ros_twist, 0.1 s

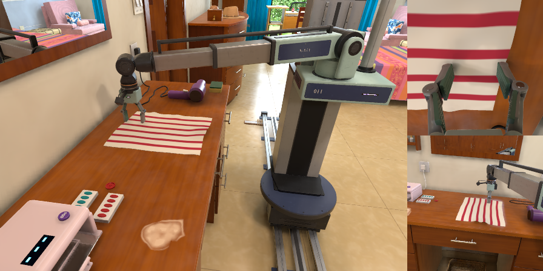R 334 -818 18, 0 0 -100, 1 -100 0, 62. Base. Camera 1211 -388 505, -85 -13 -52, -16 99 1

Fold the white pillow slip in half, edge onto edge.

twist: {linear: {x: 0.000, y: 0.000, z: 0.000}, angular: {x: 0.00, y: 0.00, z: 0.00}}
gripper: {position: 0.062}
cmd_vel: {linear: {x: 0.000, y: 0.000}, angular: {z: 0.00}}
